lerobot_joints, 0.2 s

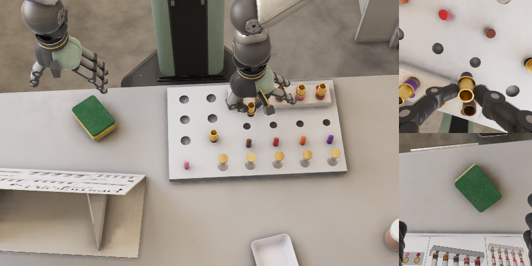R joints -34 142 36 124 -57 28 73, 450 -251 1076, 0 0 -100, 0 100 0, 126, tips 0 -75 145, 23 74 147, 0 74 147, -23 74 147. L joints 114 28 -118 113 -70 14 -82, 477 143 991, -1 5 -100, 29 -96 -5, 13, tips 0 17 144, 23 -90 139, 0 -14 146, -23 -93 137. Torso joints 763. Base. Camera 1197 31 2255, -46 0 -89, 3 100 -2
{"right_j1.pos": -33.5, "right_j2.pos": 141.9, "right_j3.pos": 35.9, "right_j4.pos": 123.8, "right_j5.pos": -56.7, "right_j6.pos": 27.5, "right_j7.pos": 73.1, "right_grip.pos": 100, "right_thumb_x.pos": 0.0, "right_thumb_y.pos": -75.3, "right_thumb_z.pos": 145.1, "right_index_x.pos": 23.0, "right_index_y.pos": 73.6, "right_index_z.pos": 146.7, "right_middle_x.pos": 0.0, "right_middle_y.pos": 73.6, "right_middle_z.pos": 146.7, "right_ring_x.pos": -23.0, "right_ring_y.pos": 73.6, "right_ring_z.pos": 146.7, "left_j1.pos": 114.4, "left_j2.pos": 28.1, "left_j3.pos": -117.7, "left_j4.pos": 112.8, "left_j5.pos": -70.3, "left_j6.pos": 13.9, "left_j7.pos": -81.7, "left_grip.pos": 10, "left_thumb_x.pos": 0.0, "left_thumb_y.pos": 16.6, "left_thumb_z.pos": 144.4, "left_index_x.pos": 23.0, "left_index_y.pos": -89.8, "left_index_z.pos": 138.9, "left_middle_x.pos": 0.0, "left_middle_y.pos": -13.7, "left_middle_z.pos": 146.0, "left_ring_x.pos": -23.0, "left_ring_y.pos": -93.3, "left_ring_z.pos": 137.0, "t1.pos": 763.4, "forward.pos": 0.0, "left.pos": 0.0, "turn_left.pos": 0.0}

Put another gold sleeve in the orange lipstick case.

{"right_j1.pos": -33.6, "right_j2.pos": 141.9, "right_j3.pos": 35.9, "right_j4.pos": 123.8, "right_j5.pos": -56.7, "right_j6.pos": 27.5, "right_j7.pos": 73.1, "right_grip.pos": 100, "right_thumb_x.pos": 0.0, "right_thumb_y.pos": -75.3, "right_thumb_z.pos": 145.1, "right_index_x.pos": 23.0, "right_index_y.pos": 73.6, "right_index_z.pos": 146.8, "right_middle_x.pos": 0.0, "right_middle_y.pos": 73.6, "right_middle_z.pos": 146.8, "right_ring_x.pos": -23.0, "right_ring_y.pos": 73.6, "right_ring_z.pos": 146.8, "left_j1.pos": 115.7, "left_j2.pos": 30.8, "left_j3.pos": -116.7, "left_j4.pos": 116.8, "left_j5.pos": -71.4, "left_j6.pos": 14.4, "left_j7.pos": -72.4, "left_grip.pos": 0, "left_thumb_x.pos": 0.0, "left_thumb_y.pos": 12.5, "left_thumb_z.pos": 142.8, "left_index_x.pos": 23.0, "left_index_y.pos": -86.7, "left_index_z.pos": 140.5, "left_middle_x.pos": 0.0, "left_middle_y.pos": -7.7, "left_middle_z.pos": 143.8, "left_ring_x.pos": -23.0, "left_ring_y.pos": -93.1, "left_ring_z.pos": 137.4, "t1.pos": 763.6, "forward.pos": 0.0, "left.pos": 0.0, "turn_left.pos": 0.0}
